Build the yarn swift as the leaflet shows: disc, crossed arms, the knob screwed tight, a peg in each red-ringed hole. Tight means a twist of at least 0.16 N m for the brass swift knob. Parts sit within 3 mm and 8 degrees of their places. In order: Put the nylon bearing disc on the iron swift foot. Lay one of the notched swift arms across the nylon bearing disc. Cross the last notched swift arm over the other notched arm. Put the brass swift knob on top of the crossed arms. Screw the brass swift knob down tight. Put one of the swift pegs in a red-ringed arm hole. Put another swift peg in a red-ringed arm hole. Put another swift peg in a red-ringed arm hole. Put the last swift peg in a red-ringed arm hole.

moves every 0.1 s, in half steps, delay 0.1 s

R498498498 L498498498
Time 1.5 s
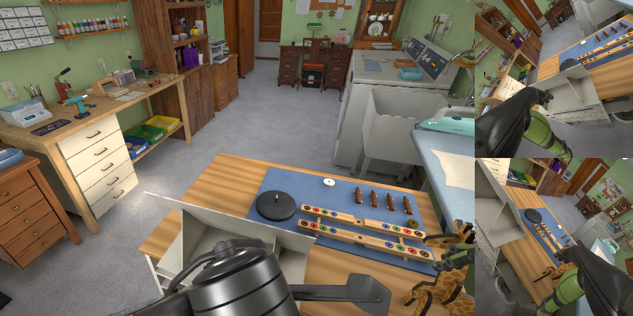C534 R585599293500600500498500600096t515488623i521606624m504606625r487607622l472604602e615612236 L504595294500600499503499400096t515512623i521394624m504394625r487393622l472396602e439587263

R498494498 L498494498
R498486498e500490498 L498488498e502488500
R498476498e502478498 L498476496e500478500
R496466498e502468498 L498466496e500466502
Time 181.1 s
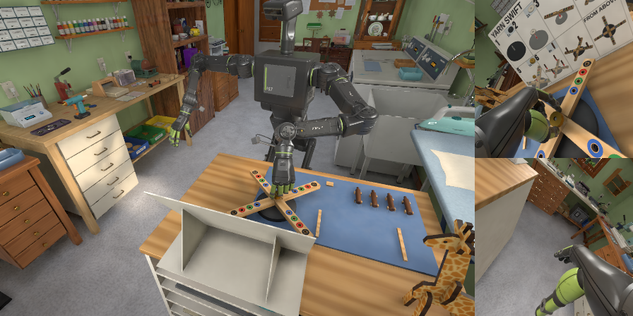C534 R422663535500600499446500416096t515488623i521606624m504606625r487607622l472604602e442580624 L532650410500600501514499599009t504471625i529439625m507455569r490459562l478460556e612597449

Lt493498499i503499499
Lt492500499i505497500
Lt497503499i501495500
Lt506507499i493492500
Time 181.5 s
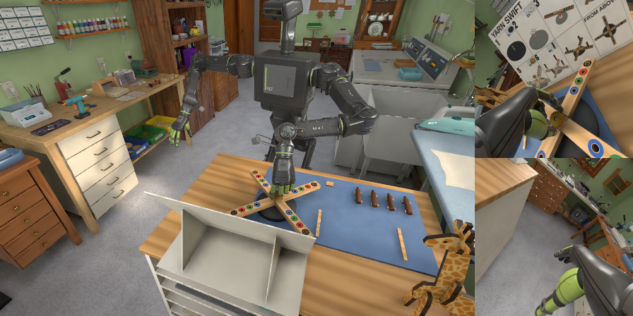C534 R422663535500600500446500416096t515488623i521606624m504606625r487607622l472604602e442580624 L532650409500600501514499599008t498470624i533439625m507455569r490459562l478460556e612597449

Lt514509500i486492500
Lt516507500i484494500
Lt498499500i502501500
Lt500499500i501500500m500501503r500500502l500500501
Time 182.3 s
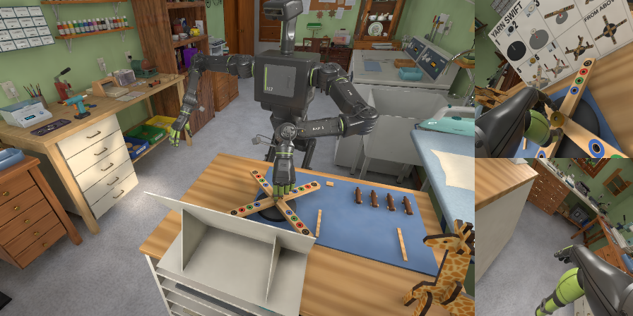C534 R422663535500600500446500416096t515488623i521606624m504606625r487607622l472604602e442580624 L532650409500600501514499599021t513478624i517428625m506456574r490460565l478460558e612597449

hold
Lt500501500l501501500
L504500502l500501500
hold
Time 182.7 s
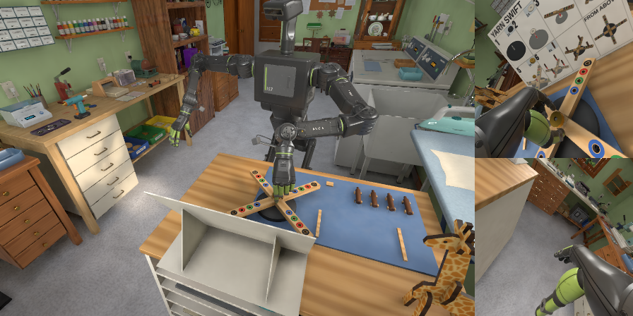C534 R422663535500600500446500416096t515488623i521606624m504606625r487607622l472604602e442580624 L532651409500600501514499599025t515481624i515425625m506456574r490460566l479461559e612597449

L502500500
L502500500
hold
hold
L502500500
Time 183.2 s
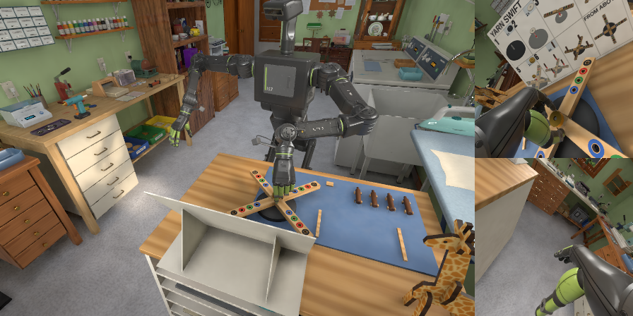C534 R422663535500600500446500416096t515488623i521606624m504606625r487607622l472604602e442580624 L532651409500600501514499599025t515481624i515425625m506456574r490460566l478461560e612598449

hold
L502500502
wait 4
L502498500
L502496500i499501500
L502494502
L504492502
L504494500
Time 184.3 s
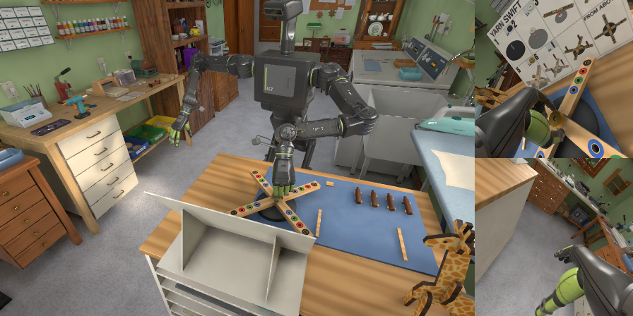C534 R422663535500600500446500416096t515488623i521606624m504606625r487607622l472604602e442580624 L532651409500600501514499599025t515481624i515425625m506456574r490460566l478461560e612598449

hold
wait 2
Lt500495500i500506500
hold
Lt500495500i500506500
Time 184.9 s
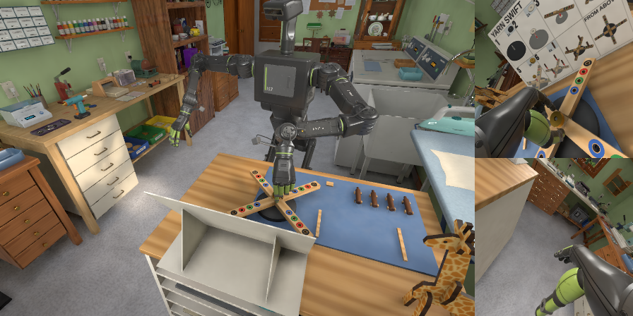C534 R422663535500600500446500416096t515488623i521606624m504606625r487607622l472604602e442580624 L532650409500600501514499599023t515480624i515427626m506456574r490460566l478461560e612598449

Lt500496500i500506500
Lt500501500i500506500
Lt500498499i500503499
Lt500493499i501507498m500500499r500500499l500499499
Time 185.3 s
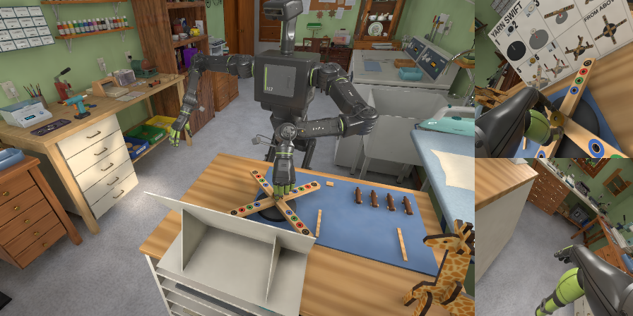C534 R422663535500600500446500416096t515488623i521606624m504606625r487607622l472604602e442580624 L532650409500600501514499599017t515477625i515433626m506456574r490460566l478461560e612598449

L502498502t501487497i502512496m500500497r500500497l501500497
Lt501486497i502513496l501499497
Lm500500497r500500497
Li502513497m500500497r500500497l501500498
Lt501487497m500500497r500500497l500500498
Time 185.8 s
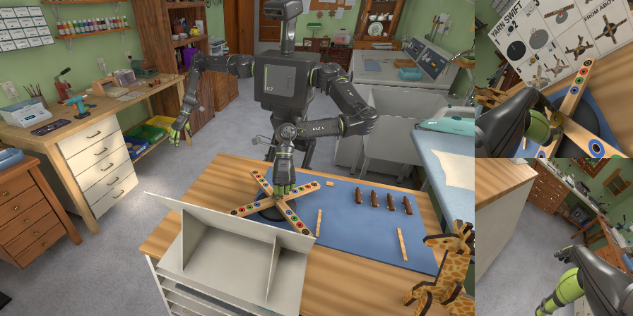C534 R422663535500600500447500416096t515488623i521606624m504606625r487607622l472604602e442580624 L532651409500600501514499599015t515475624i515434625m506456570r490460562l479460556e612598449

Lm500500497r500500497l500500498
hold
Lm500500497r500499497l500499498
hold
Lm500500497l500499498
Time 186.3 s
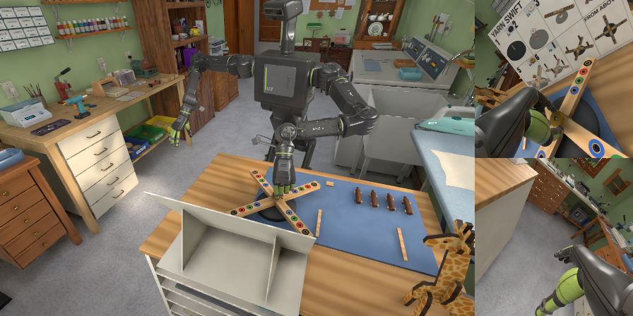C534 R422663535500600500446500416096t515488623i521606624m504606625r487607622l472604602e442580624 L532650409500600501514499599015t515475624i515434626m506456567r490460559l479460554e612598449

Lr499499499l500499498
hold
Lm500499499r500499499
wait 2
L502496502500508502500r500499499
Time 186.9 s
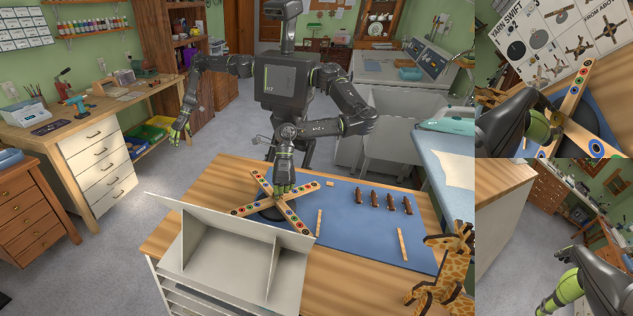C534 R422663535500600500446500416096t515488623i521606624m504606625r487607622l472604602e442580624 L532650409500600501514499599016t515475624i515434626m506455563r490458556l478458551e612598449

L502496502500520502500
L502498500500528500500
L502498500500532500500
L500498502500532502500
